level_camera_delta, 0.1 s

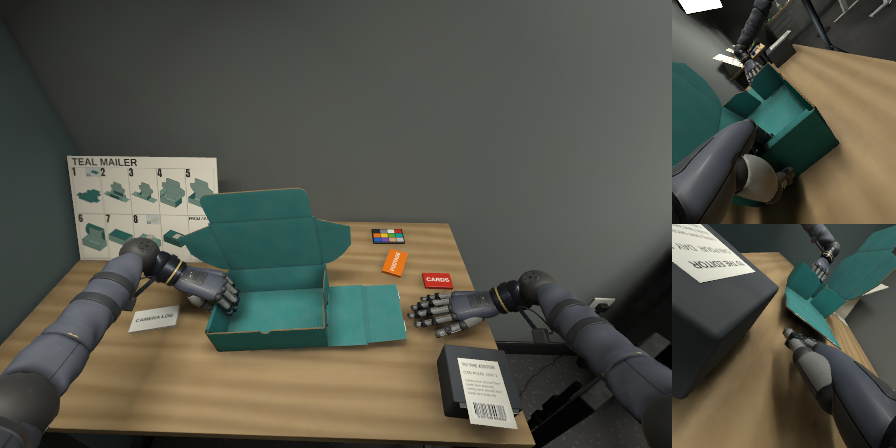R 278 682 406, -21 98 2, -97 -21 9, 29, tips 56 104 75, 26 141 100, 4 154 102, -18 145 97, -39 123 85. L -271 628 423, 18 98 1, -98 18 9, 2, tips 16 -43 122, 18 -61 125, 4 -60 124, -13 -59 120, -29 -59 110. Base. Camera 1522, 0 64 77, 100 0 0

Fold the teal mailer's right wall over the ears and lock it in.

R499501501500500500499t500500500i500503496m500500500r500500501l500500500 L495509499499499495498t499472485i502523490m501511496r501505499l500501500 B500500500
